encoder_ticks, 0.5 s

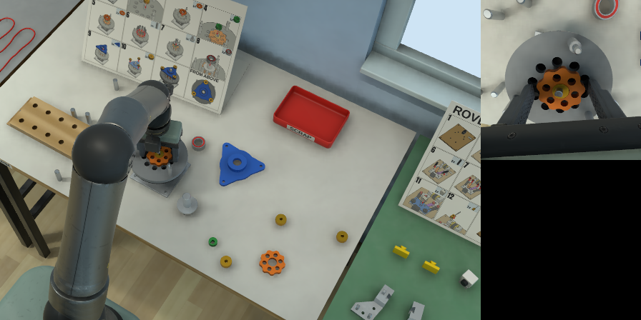R joints 2 22 19 114 -10 45 3, 480 111 908, 0 0 -100, 35 -94 0, 70. Torso joints 470. Base. Camera -184 -446 2303, 46 24 -86, 51 -86 3
2071,2302,2268,3345,1932,2562,2079,70,470,0,0,2048

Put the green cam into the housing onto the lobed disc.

2121,2213,2285,3332,1976,2658,1981,70,470,0,0,2048
